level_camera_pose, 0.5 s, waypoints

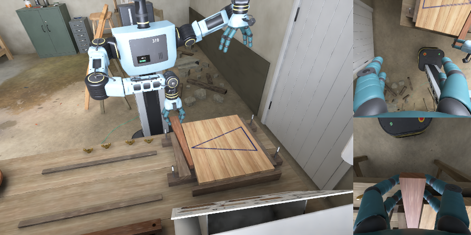R -48 623 765, 1 100 -6, 97 1 24, 41, tips 19 -27 130, 19 30 131, -19 28 131, -19 -26 131. L 250 305 889, 0 100 0, -93 0 -36, 112, tips 19 66 131, 19 -66 131, -19 -66 131, -19 66 131. Base. Camera 676, -4 62 78, 100 6 0
R488656441501600494597501524041t500500500i500500500m500500500r500500500 L563576472500600500407500464112t500500500i500500500m500500500r500500500 B500500500

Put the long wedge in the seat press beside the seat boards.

R488655438501600494597501524026t500528489i500456478m500458479r500539480 L562576472
